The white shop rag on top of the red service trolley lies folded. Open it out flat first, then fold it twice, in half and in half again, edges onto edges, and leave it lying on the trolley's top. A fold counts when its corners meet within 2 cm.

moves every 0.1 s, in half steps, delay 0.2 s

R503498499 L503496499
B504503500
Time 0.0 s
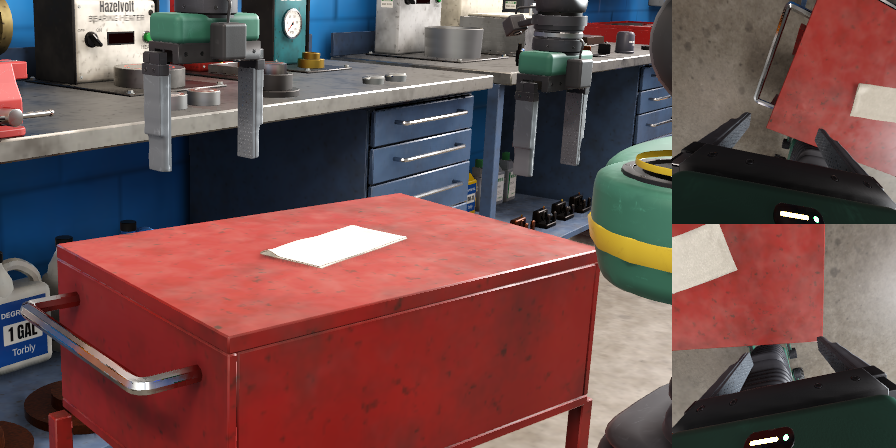C514 R572560573500600500567500574110e616438536 L467549508500600500567500574110e529452470

B514511498
B526521497
B534527496
B535527496
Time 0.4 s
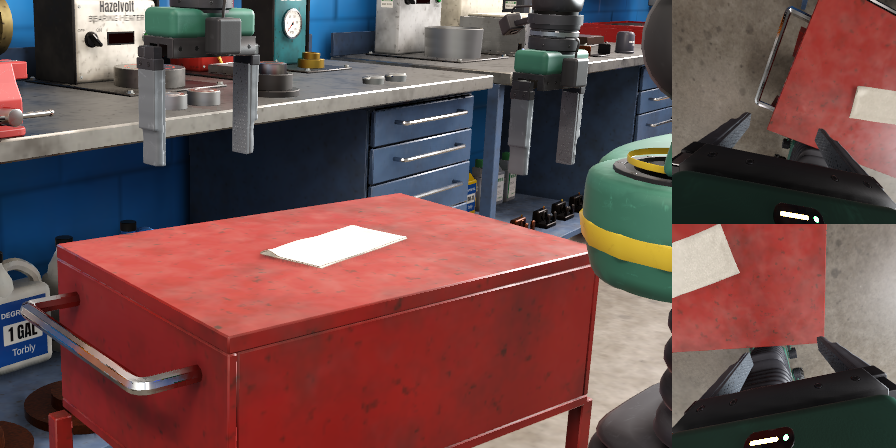C514 R569560574499600500567501574110e612438537 L464548510499600500567501574110e526452471

B529523496
B518514498
hold
hold
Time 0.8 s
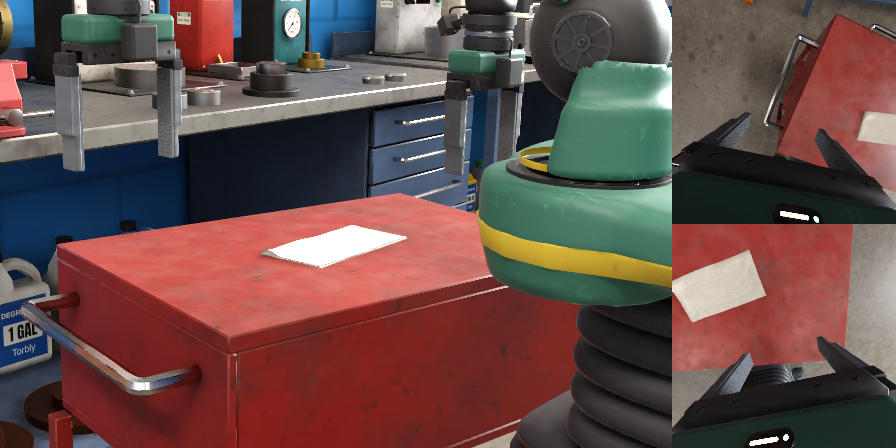C514 R549561575501600500568499573110e595439538 L443551512501600500568499573110e508452473

hold
hold
L494504500
hold
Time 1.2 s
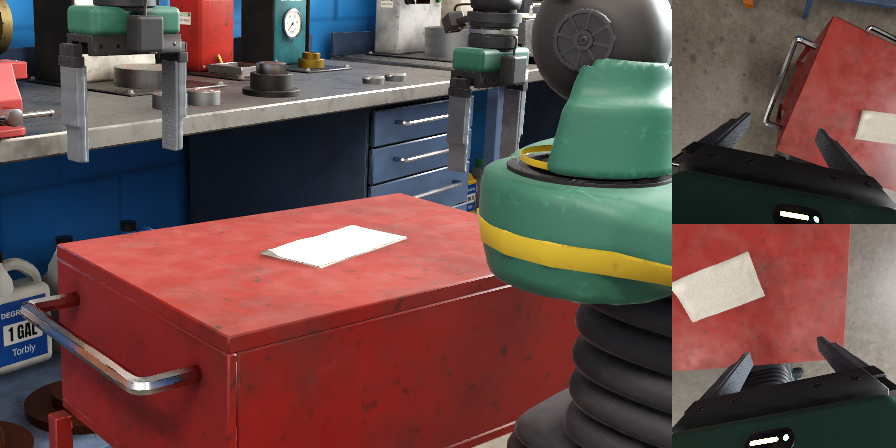C514 R551560576500600500568500573110e594438538 L445549513500600500568500573110e507452474

hold
hold
hold
hold
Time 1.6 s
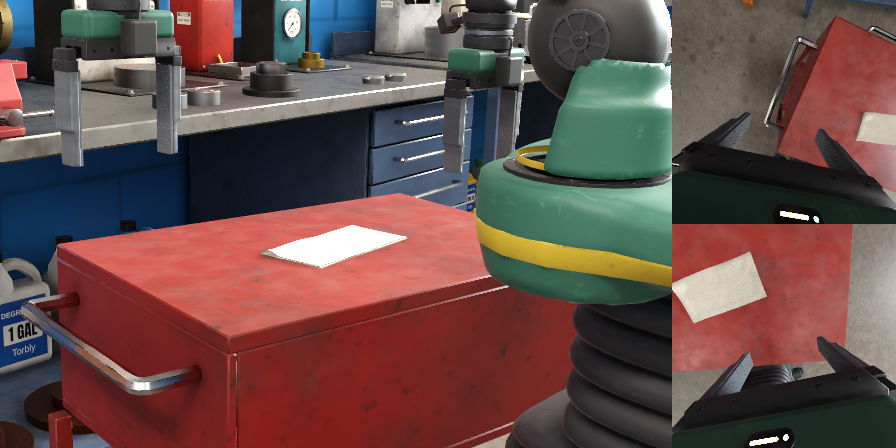C514 R550560575500600500568500573110e593438538 L444550512500600500568500573110e506452473

R497500503500488500460 L514500509500510500460
R488502504500472500460 L530506522500526500460
R476508506500448500460 L556514540500548500460
R466514511500428500460 L578524556500564500460
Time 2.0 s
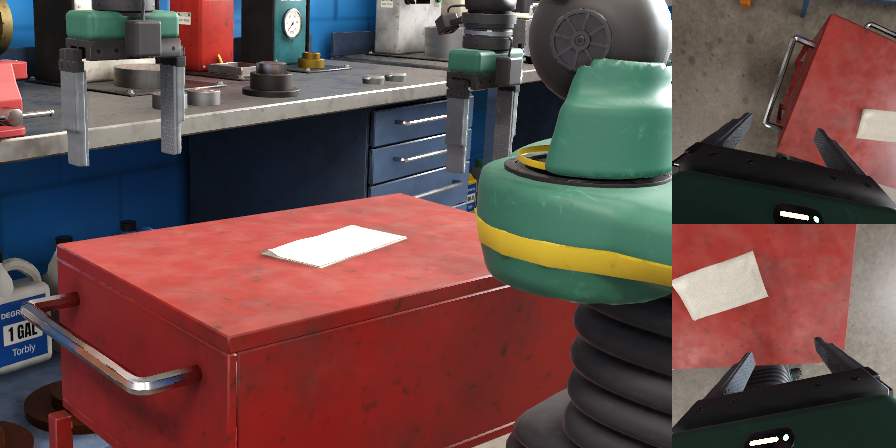C514 R549561576500600500563500577094e593439539 L446550514500600500572500569099e506452474

R462520516500422500460 L587532566500572500460
R462522516499422502468 L587534566500572500463
R461524513499424502500 L586538563500568500500
R462526512501426503500 L586540563500564500500
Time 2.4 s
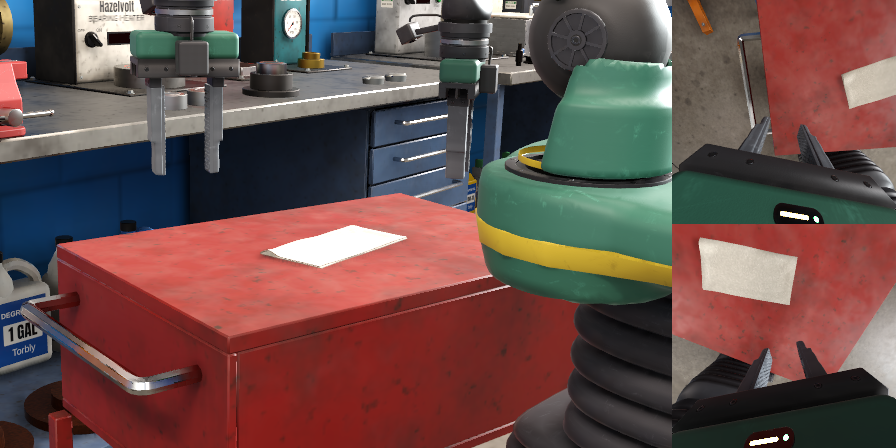C514 R542565578501600500517500598037e588442544 L461556526500600500596500529041e510451476

R462528512501430503500 L586542563502562501500
R461530513501432503500 L586546563502560501500
R459532513500436500500 L584550562500556500500
R461534513500440500500 L581552559500552500500
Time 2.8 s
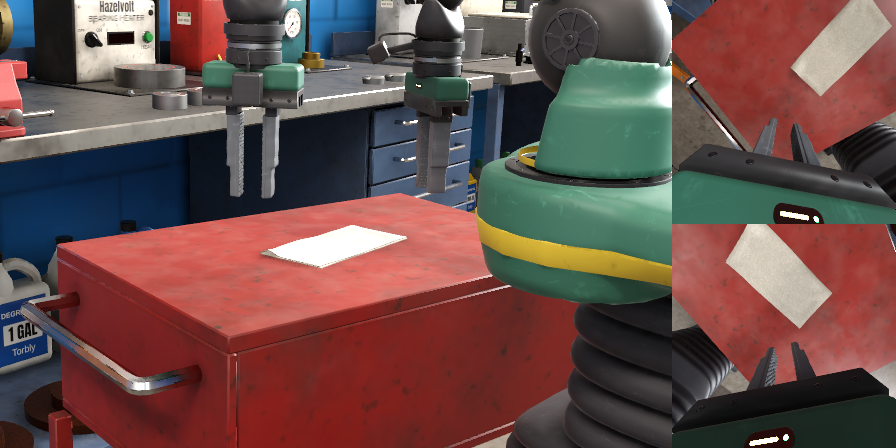C514 R533571581500600500464500593026e583448551 L479566539500600500598500482026e512453483

R466534511501446503500 L572552554500546500500
R471530509501456503500 L561546543502538501500
R479522505502470501500 L544532531502526501500
R487512502502482501500 L528520517501514498500
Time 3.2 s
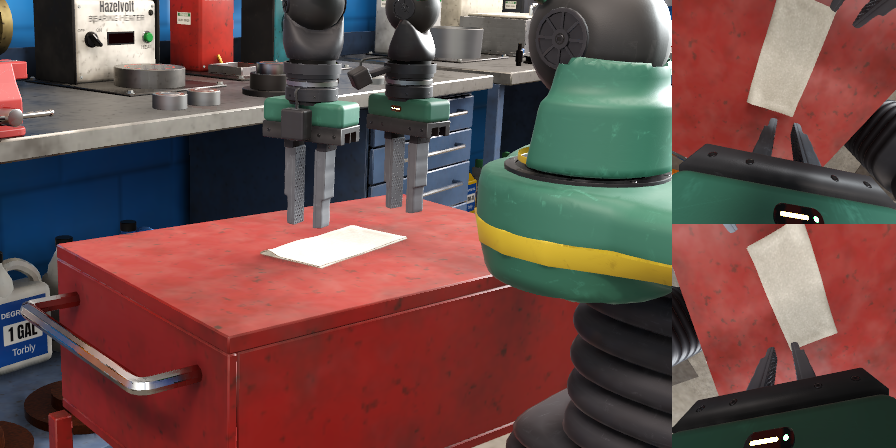C514 R525579584500600499428501570026e578456559 L495577552500600499585500447026e514459492

R494504500501492503500 L512508507501506498500
L504500499502502501500
R503496499500500500500
L501496498
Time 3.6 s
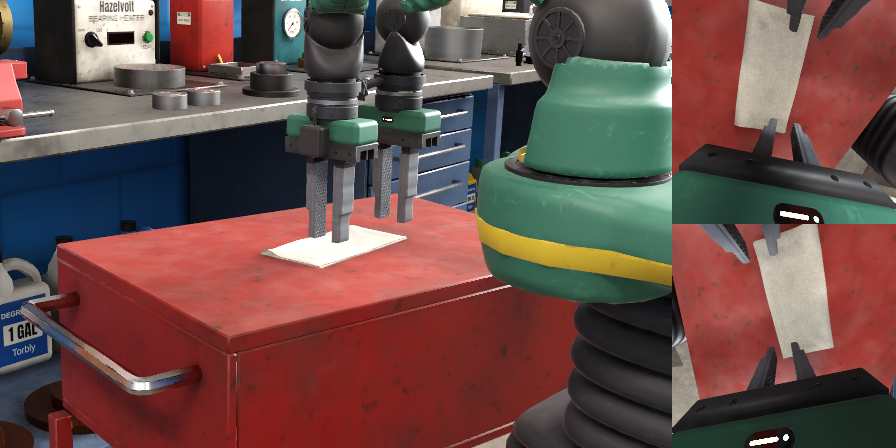C514 R522582585500600500421500561026e575460561 L500582556500600500579499439026e514463497

hold
hold
hold
R501496496 L501494496
R501494496
